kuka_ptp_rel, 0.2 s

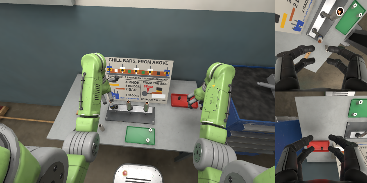R joints 13 -24 90 44 125 142 21, 470 -288 1025, 1 0 -100, -1 100 0, 40, tips 18 -28 147, 18 28 147, -18 28 146, -18 -28 146. L joints 2 -22 82 58 107 162 136, 466 212 1042, 0 0 -100, -86 -51 0, 30, tips 18 23 131, 18 -23 130, -18 -23 130, -18 23 130. Torso joints 806. Base. Head 5 55. Camera 100 4 1642, 57 5 -82, 9 -100 0

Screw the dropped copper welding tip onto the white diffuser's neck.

R: PTP_REL {A1 0.18, A2 -0.75, A3 0.47, A4 0.45, A5 0.00, A6 0.09, A7 -0.23}
L: PTP_REL {A1 -0.09, A2 -0.80, A3 0.60, A4 0.37, A5 -0.18, A6 0.16, A7 -0.07}
L: GRIP(30.5)
